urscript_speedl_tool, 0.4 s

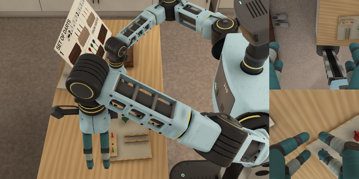R -91 1077 894, -5 100 -7, 86 1 -51, 14, tips 18 -15 131, 19 15 131, -19 15 131, -19 -14 131. L -90 669 395, 0 100 0, -3 0 100, 112, tips 19 66 131, 19 -66 131, -19 -66 131, -19 66 131. Base. Camera 1194, -1 78 63, 100 1 0

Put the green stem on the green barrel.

speedl(in_tool([-0.230, 0.113, 0.053, -0.13, 0.00, -1.46]), a=5) # right
rq_move(222) # right
set_thumb([0.000, 0.000, 0.000]) # right
set_index([0.000, 0.000, 0.000]) # right
set_middle([0.000, 0.000, 0.000]) # right
set_ring([0.000, 0.000, 0.000]) # right
speedl(in_tool([0.000, -0.001, 0.000, 0.00, 0.00, 0.00]), a=5) # left
rq_move(0) # left
set_thumb([0.000, 0.000, 0.000]) # left
set_index([0.000, 0.000, 0.000]) # left
set_middle([0.000, 0.000, 0.000]) # left
set_ring([0.000, 0.000, 0.000]) # left
set_base([0.000, 0.000, 0.000])
